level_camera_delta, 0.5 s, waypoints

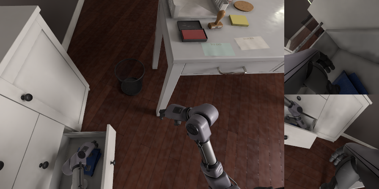R 142 658 195, 0 100 0, -87 0 50, 60, tips 15 9 125, 24 84 125, 5 84 125, -11 40 66, -27 37 60. L -346 991 76, -4 100 -1, -31 -2 -95, 41, tips 14 -19 125, 23 -75 126, 5 -75 125, -11 -40 66, -27 -37 59. Base. Head -20 62. Camera 1145, 0 88 47, 100 0 0

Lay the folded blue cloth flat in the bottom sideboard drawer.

R500500500500500500501t500500500i500501500m500501499r500500500l500500500 L503517498478480505503t501501500i500499500m500499500r500500500l500499500 B500500500
